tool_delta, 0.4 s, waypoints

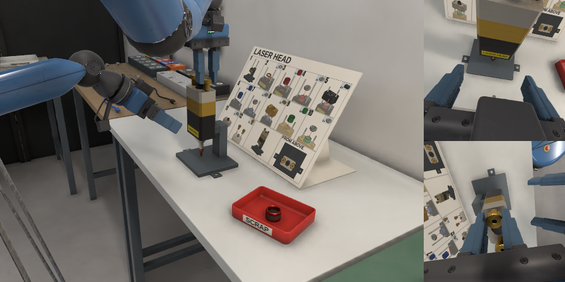R -12 210 849, 1 100 0, -89 0 -46, 25. L -110 310 829, 67 64 38, 49 0 -87, 94. Base. Camera 453, 0 40 91, 100 0 0

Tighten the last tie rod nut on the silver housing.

R501500500499500610491 L500500500 B500500500
